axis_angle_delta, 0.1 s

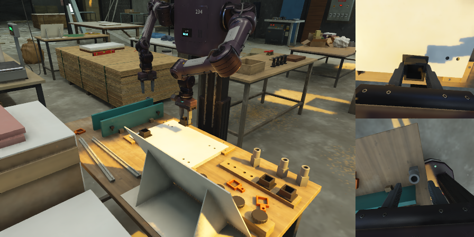R 94 -375 127, 0 1 -100, -97 26 0, 56. L 223 36 90, 0 0 -100, -13 -99 0, 41. Base. Camera 1128 744 625, -70 -58 -42, -65 76 1

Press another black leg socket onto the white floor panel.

right position: 0.0 0.0 0.0
left position: -1.4 -5.3 0.1; rotation: -0.98 -0.12 -0.13 0.2; gripper: 3.1
base: 0.0 0.0 0.0
